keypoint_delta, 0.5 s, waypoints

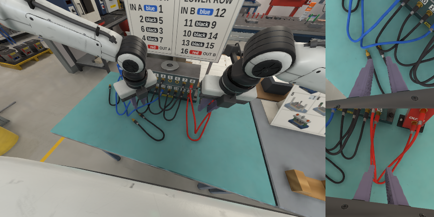R 164 334 263, -4 95 30, 99 8 -14, 25. L -106 367 315, -14 96 26, 82 -3 57, 29. Base. Head 10 52. Camera 1367, 0 79 62, 100 0 0

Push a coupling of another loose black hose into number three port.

R488528451502502493503499499 L487542480480503496488500473 B500500500 E500500
